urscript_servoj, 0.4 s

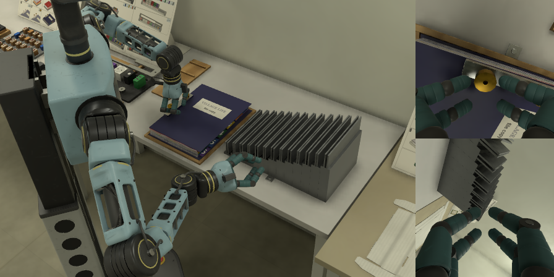R joints -9 64 -44 133 -60 -45 62, 443 -181 170, 96 23 -14, -5 65 76, 9, tips 19 -13 131, 19 13 131, -19 13 131, -19 -13 131. L joints 13 74 -45 130 58 -77 -73, 313 279 49, 0 0 -100, 57 82 0, 32, tips 19 24 109, 19 -24 109, -19 -24 109, -19 24 109. Torso joints 750. Base. Camera 105 -1153 1211, 16 72 -67, 96 -27 -7
servoj([-0.1652, 1.1101, -0.7647, 2.3147, -1.0484, -0.7862, 1.0833]) # right
rq_move(234) # right
set_thumb([0.019, -0.013, 0.131]) # right
set_index([0.019, 0.013, 0.131]) # right
set_middle([-0.019, 0.013, 0.131]) # right
set_ring([-0.019, -0.013, 0.131]) # right
servoj([0.2327, 1.2960, -0.7922, 2.2649, 1.0040, -1.3507, -1.2807]) # left
rq_move(183) # left
set_thumb([0.019, 0.024, 0.109]) # left
set_index([0.019, -0.024, 0.109]) # left
set_middle([-0.019, -0.024, 0.109]) # left
set_ring([-0.019, 0.024, 0.109]) # left
set_torso([0.750])
set_base([0.000, 0.000, 0.0000])

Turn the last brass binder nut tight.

servoj([-0.1655, 1.1099, -0.7647, 2.3144, -1.0496, -0.7862, 1.0841]) # right
set_thumb([0.019, -0.012, 0.131]) # right
set_index([0.019, 0.012, 0.131]) # right
set_ring([-0.019, -0.012, 0.131]) # right
servoj([0.1242, 1.3472, -0.6803, 2.2500, 1.0380, -1.3050, -0.2452]) # left
set_ring([-0.019, 0.023, 0.109]) # left
set_base([0.000, 0.000, -0.0001])
